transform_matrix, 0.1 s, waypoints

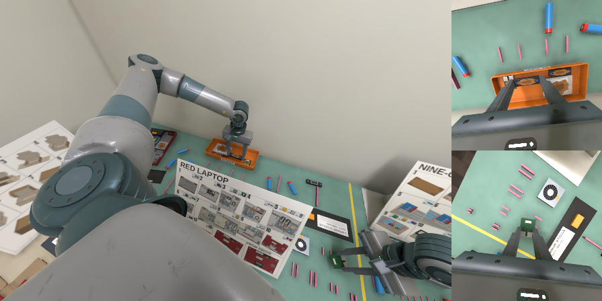R 409 -216 40, -3 14 -99, 76 65 7, 32. L 525 329 60, 0 0 -100, -29 96 0, 69. Base. Head 40 49. Camera 115 51 658, 50 43 -75, 64 -76 0
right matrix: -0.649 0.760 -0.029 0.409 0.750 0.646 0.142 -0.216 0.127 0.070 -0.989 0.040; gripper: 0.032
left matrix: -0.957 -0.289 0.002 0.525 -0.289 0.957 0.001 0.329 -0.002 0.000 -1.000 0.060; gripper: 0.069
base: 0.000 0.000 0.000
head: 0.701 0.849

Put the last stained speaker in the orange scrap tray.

right matrix: -0.649 0.760 -0.027 0.409 0.750 0.646 0.142 -0.216 0.126 0.072 -0.989 0.039; gripper: 0.000
left matrix: -0.958 -0.287 0.003 0.524 -0.287 0.958 0.001 0.329 -0.004 0.000 -1.000 0.038; gripper: 0.059
base: 0.000 0.000 -0.001
head: 0.696 0.848
